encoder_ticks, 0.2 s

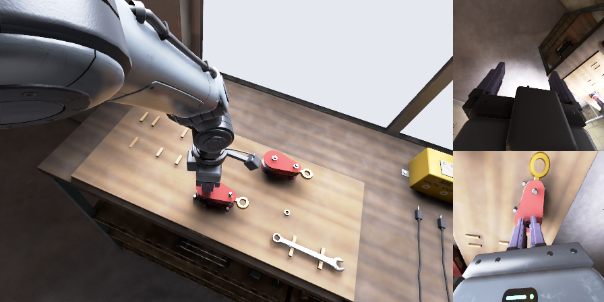R joints 9 124 -61 109 -34 18 10, 204 -650 81, 0 0 -100, -100 7 0, 12. L joints 129 -3 -115 66 -84 46 153, 527 -7 350, 0 0 -100, 0 -100 0, 94. Torso joints 547. Camera -86 -631 632, 57 -10 -82, -5 -99 9
2151,3455,1356,3286,1656,2256,2167,12,3516,2011,739,2801,1097,2573,3791,94,547

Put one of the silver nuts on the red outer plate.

2168,3449,1353,3285,1641,2253,2246,9,3516,2011,739,2801,1097,2573,3791,94,547
